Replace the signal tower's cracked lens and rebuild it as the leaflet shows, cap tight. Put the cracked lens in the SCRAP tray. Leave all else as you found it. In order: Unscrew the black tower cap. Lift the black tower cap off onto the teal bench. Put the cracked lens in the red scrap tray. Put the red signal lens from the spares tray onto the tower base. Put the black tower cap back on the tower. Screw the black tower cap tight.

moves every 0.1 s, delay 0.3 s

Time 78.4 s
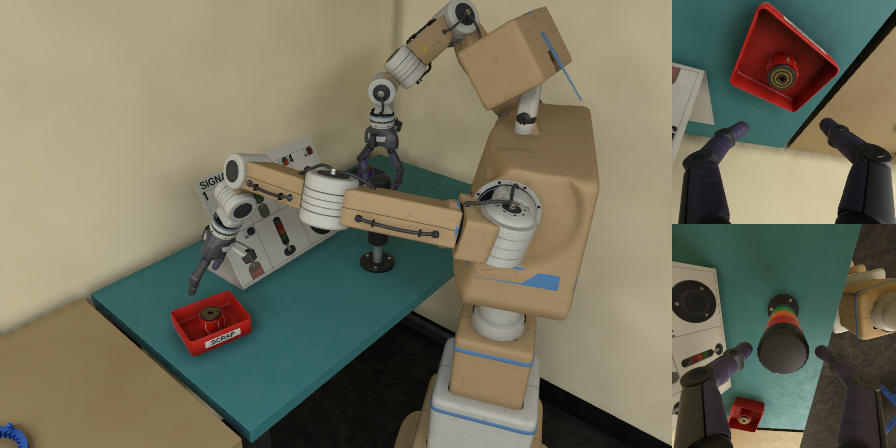C531 R527653563501600499590499456071t500456646i500543647e573562596 L426678498459590516465500406080t500549646i500452646e497607455

R501499500501445500500e499499494
R502499500500446500500e497502499
R502499500500446501500e498501499
R502499500500447501500e499500498
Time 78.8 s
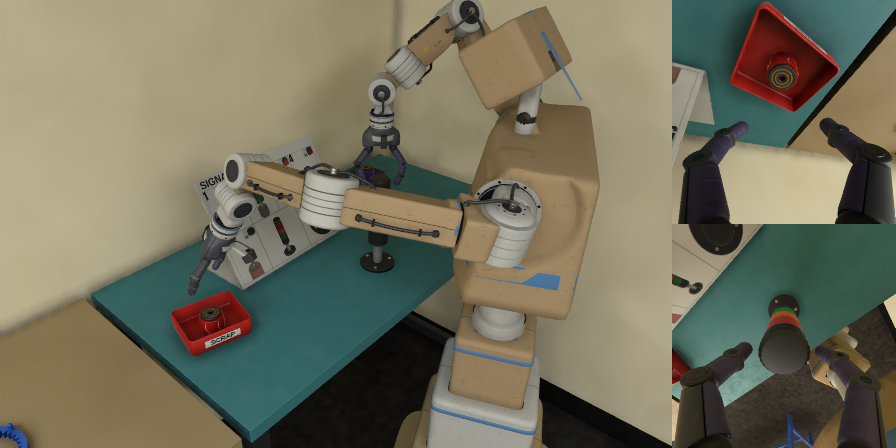C531 R528653563501600500595499531071t500456646i500543647e574561593 L426678498458590516465500406080t500549646i500452646e497607455

R501499501500446500500e498501499
R501499501500450500500e497502500
R501499501500467500500e497502500
R502499500500487500500
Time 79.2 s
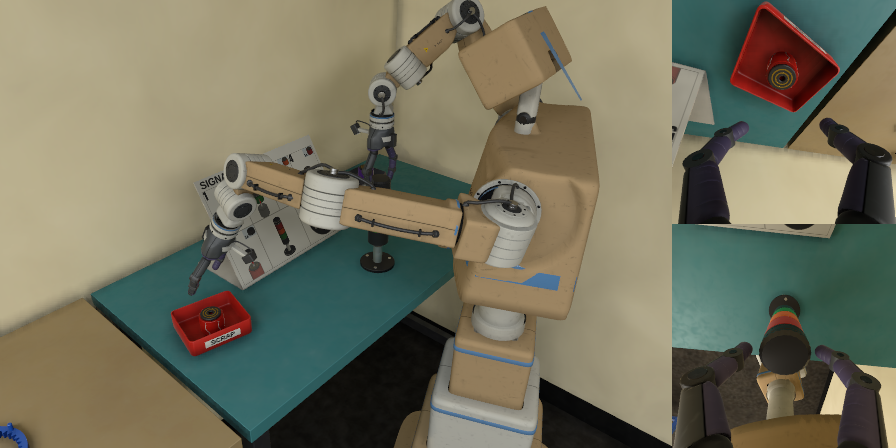C531 R528653565500600500546500589071t500456646i500543647e574560593 L426678498458590516465500406080t500549646i500452646e497607455

hold
hold
R501498500500502500500t500505500i500494500
R501498500500504500500t500511500i500488500
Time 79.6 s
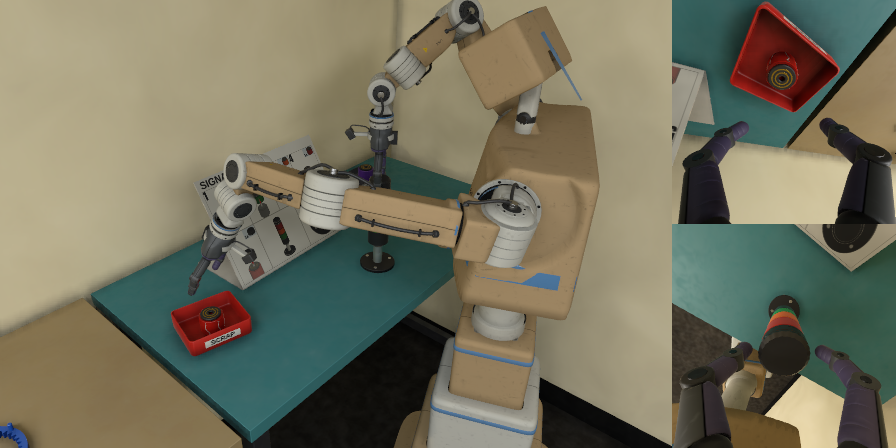C531 R528653565500600500517500598071t500456646i500543647e574560593 L426678498459590516465500406080t500549646i500452646e497607455

R501499500500505500500t500512500
R502499500500508501500t500512500i500488500
R502499500500524501500t500502499i500496499
R502499500500542500500t500511497i500481495
